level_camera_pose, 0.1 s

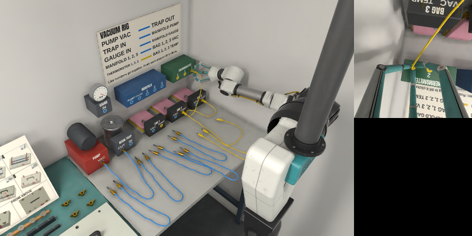R 102 907 1479, -59 37 72, -81 -32 -50, 7, tips 0 -10 197, 9 4 197, -9 5 198. Base. Camera 1101, 0 64 77, 100 0 0
R525727620441537572419468450007t500500500i500500500m500500500 B500500500

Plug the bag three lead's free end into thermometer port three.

R524727621441537572420468450006t500514495i479490491m520488491
